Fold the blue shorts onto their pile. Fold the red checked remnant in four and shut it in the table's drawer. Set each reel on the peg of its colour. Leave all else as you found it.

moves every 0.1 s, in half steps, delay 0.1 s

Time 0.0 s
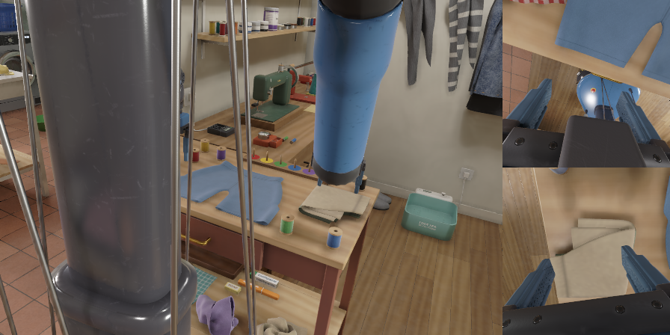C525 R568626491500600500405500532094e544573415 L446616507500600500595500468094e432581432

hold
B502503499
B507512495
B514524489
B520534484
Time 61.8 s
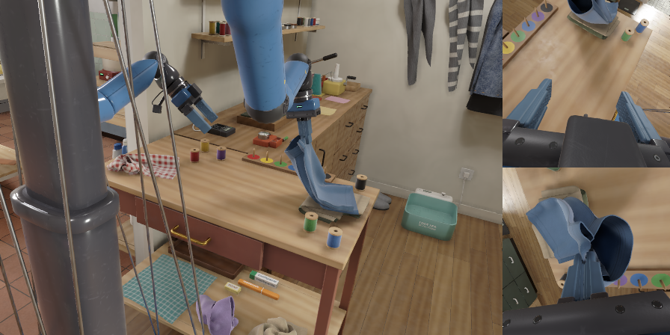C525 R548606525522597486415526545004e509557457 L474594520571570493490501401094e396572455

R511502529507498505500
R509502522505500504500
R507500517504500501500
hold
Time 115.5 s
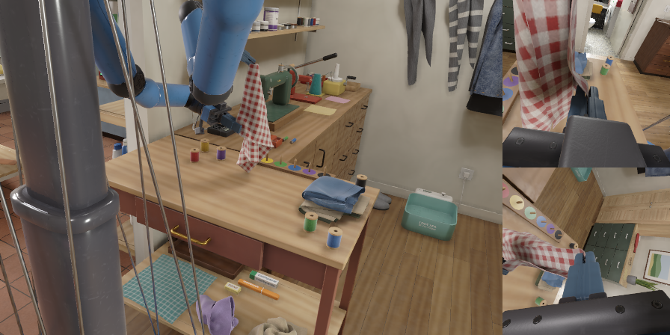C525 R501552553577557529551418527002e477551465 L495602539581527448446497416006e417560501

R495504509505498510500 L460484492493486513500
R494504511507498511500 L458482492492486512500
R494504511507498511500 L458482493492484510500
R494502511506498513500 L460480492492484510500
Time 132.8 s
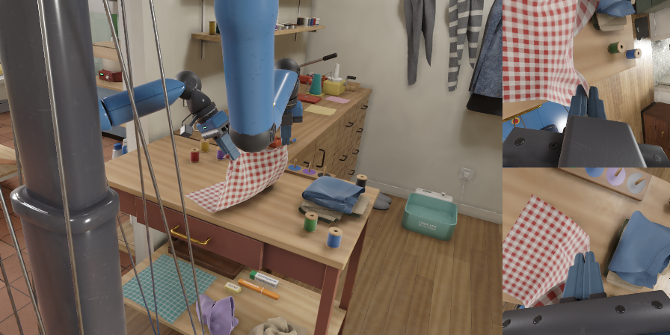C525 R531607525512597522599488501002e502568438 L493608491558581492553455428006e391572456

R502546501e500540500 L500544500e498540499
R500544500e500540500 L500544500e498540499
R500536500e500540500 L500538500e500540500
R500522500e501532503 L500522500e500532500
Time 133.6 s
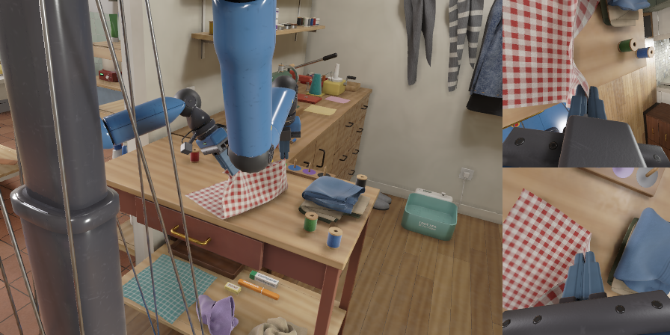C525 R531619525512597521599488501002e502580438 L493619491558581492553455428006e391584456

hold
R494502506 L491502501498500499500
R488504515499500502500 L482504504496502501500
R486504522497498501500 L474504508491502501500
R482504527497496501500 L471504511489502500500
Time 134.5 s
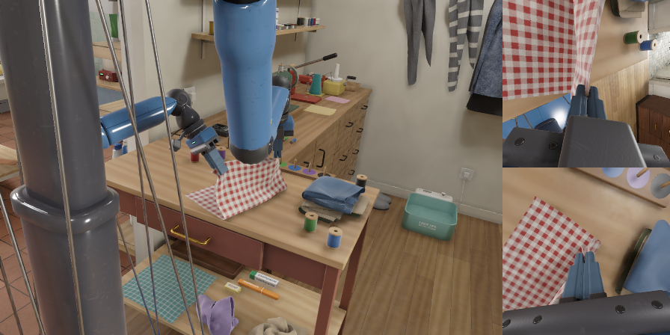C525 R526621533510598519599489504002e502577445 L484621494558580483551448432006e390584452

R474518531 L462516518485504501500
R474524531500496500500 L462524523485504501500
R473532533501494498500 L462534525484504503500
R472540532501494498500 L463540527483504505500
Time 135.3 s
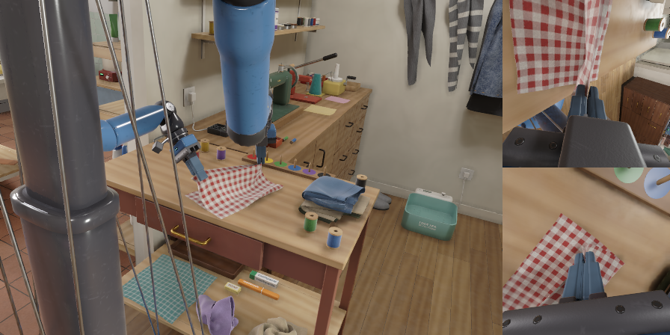C525 R513635546508598516599490511002e499570458 L468634504555574461549434443006e398584459

R488538515501496498500 L483540513490504505500
R491540514 L483538511490502505500
R491536514500498500500 L486536510492502504500
R494532511500498500500 L488532511492502504500
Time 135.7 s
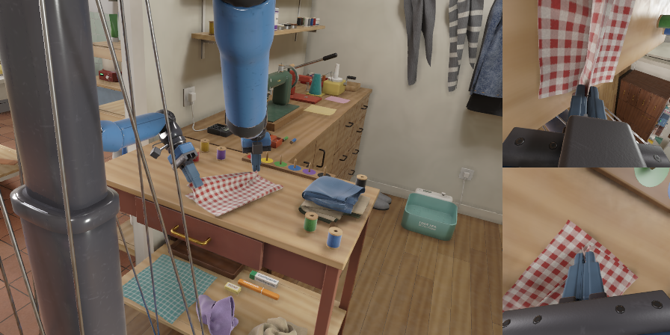C525 R511643549508598516599490513002e499568462 L465642507552572455549431447006e400584463

R497524509 L489526507494502504500
R498518506500498500500 L492518504497502503500
R499510502 L496510501
hold
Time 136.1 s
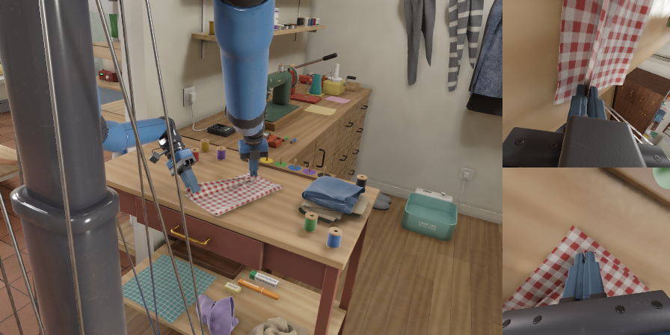C525 R509649551508599515598490514002e498564467 L464647509551571451549429449006e402584468

hold
hold
hold
hold
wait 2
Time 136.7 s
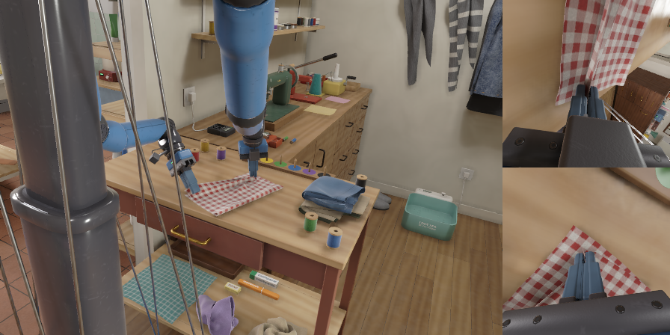C525 R509649551507599515598490515002e498564467 L463648509551571451549429449006e402584468

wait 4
R503502503501500498524 L497502501499500502514
L495502502499500502510
R501502504 L493500502
R498502506 L492500504
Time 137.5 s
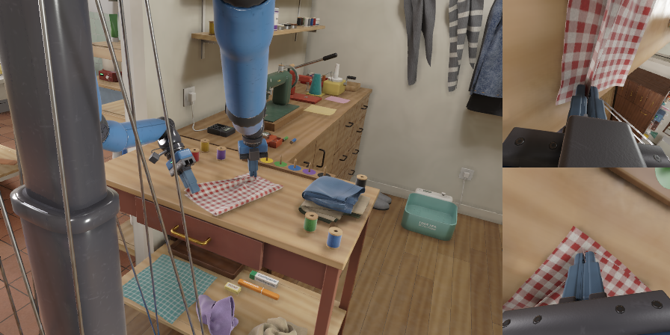C525 R509649551508599515598490514003e498564467 L463648510551571451550429449006e402584469

R494500506502498501500 L491500507
R489498507 L490498511
R486498510500498500500 L487496512
R484498515 L485496514
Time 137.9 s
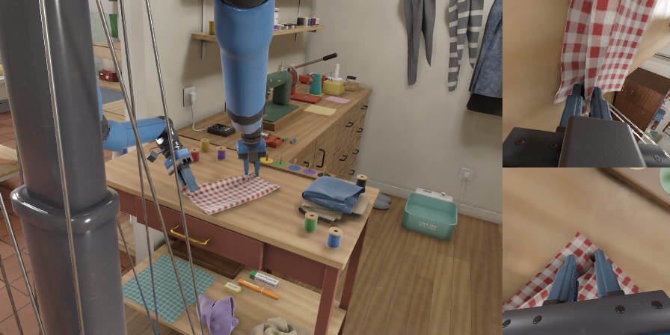C525 R507649552508599515598490515026e498563468 L461647512550571451550430450016e402584469

R483498517500498500500 L484498515
R484498515 L481498517
R487496512501496498500 L479494516
R491494507 L481492512
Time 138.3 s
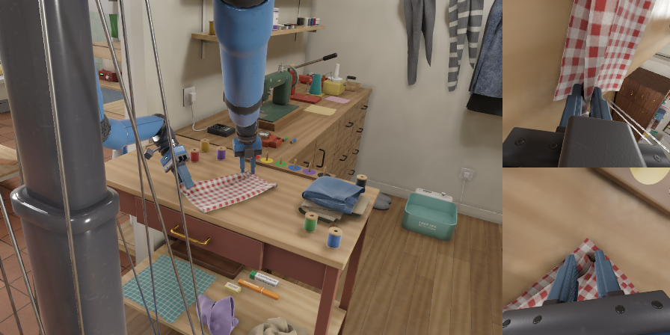C525 R504649556508599515598490517026e496558474 L457647515550571451550429450016e402584471

R496490501498494499500 L480488510504500499500
R501484498498490499500 L478482509509502499500
R502474494499484497500 L476474508513502498500
R503464492499480497500 L474464508520500497500
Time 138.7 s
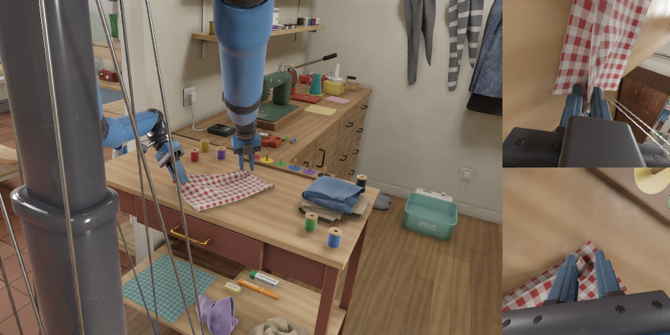C525 R503645556508599515596488525026e496560472 L451642518551573455549432445016e401584469

R503458491499480497500 L473458505525500496500
R505456491499478496500 L473456503525502496500
R503458491498478495500 L475458504525502496500
R503462492497480497500 L479462505523500495500
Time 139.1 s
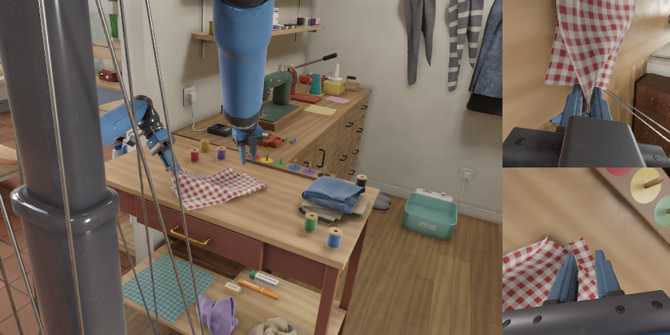C525 R504637555508598516591486539026e496564467 L446634519552579467547441434016e399584461

R502470494498484499500 L483470505518500496500
R503478497498488499500 L489478502513502498500
R501488498 L493488502
R500496500
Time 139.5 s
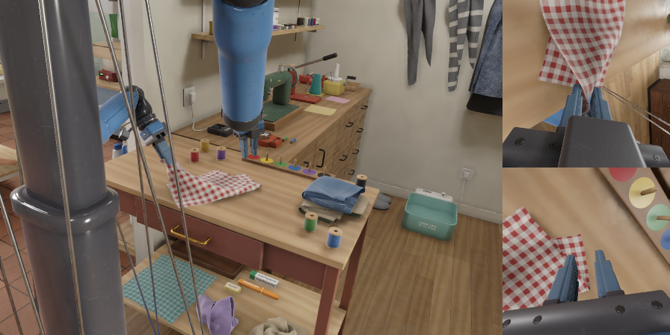C525 R504631553508599515586486549026e496566465 L442628520554581477545449427016e397584455

hold
hold
L500498500500500500497
hold
hold
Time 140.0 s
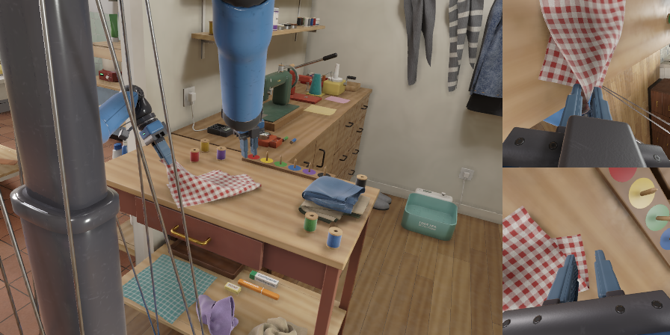C525 R504631553508599515586486549026e496566465 L442628520554581477545449427016e397584455

hold
L500500500500500500497
hold
L501500498500500500497
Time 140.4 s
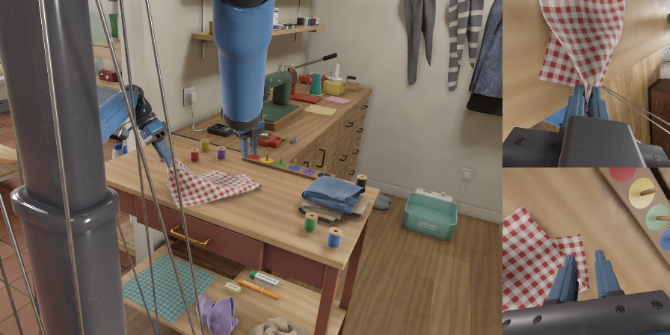C525 R504631553508599515586486549026e496566465 L442628520554581477545449427011e397584455

hold
L500500500500500500497
hold
hold
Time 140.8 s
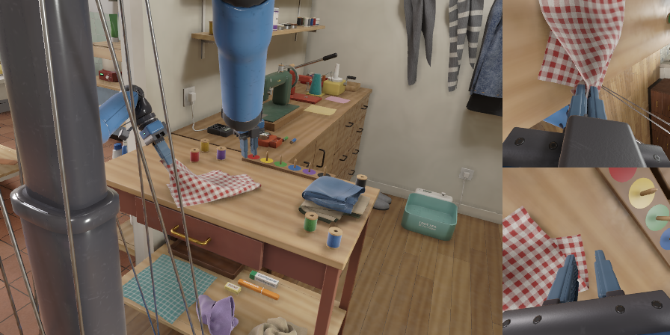C525 R504631553508599515586486549026e496566465 L443628520554581477545449427006e397584455

hold
R487498500500496500510
R472496501500490500500 L500498500500500500507
R459496502497488501500
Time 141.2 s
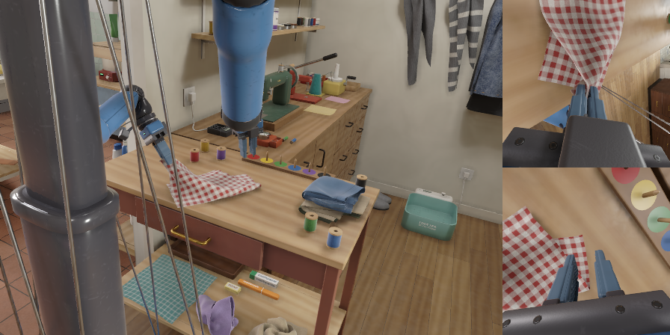C525 R502630554507599515585486551026e496566465 L443628520554581477545449427006e397584455

R451496502497486503500
R444494503497482503500
R440494502497480503500
R440494502497480503500 L501500498
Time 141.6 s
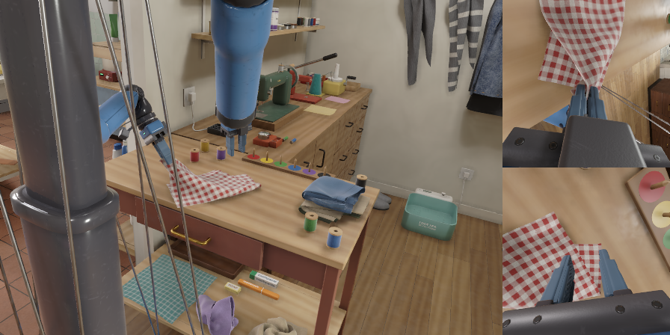C525 R491629554504599514578489561036e492565466 L443628520554581477545449427006e397584455

R440496502497482503500
R444494501497484503500
R451494502497484503500
R463496502497488501500
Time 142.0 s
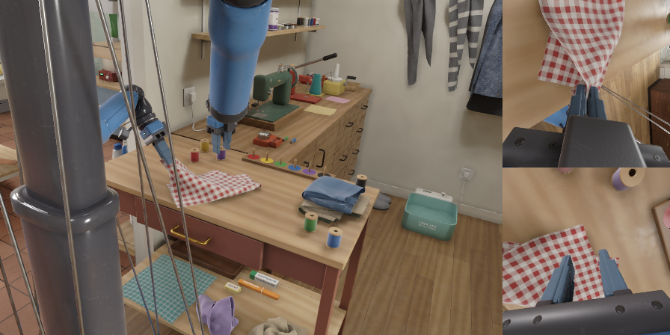C525 R477628555500599511568492572036e487562469 L443628520554581477545449427006e397584455

R474496501499492502500
R485500499499496502500
hold
hold
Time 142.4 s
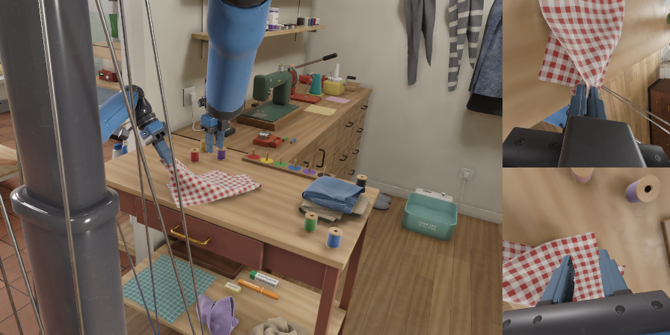C525 R473628555499599510566493575036e485561470 L443628520554581477545449427006e397584455

R500498500
hold
hold
hold
R500498500
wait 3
R500504500 L500504500
R500518500e499518502 L500518500e499518497
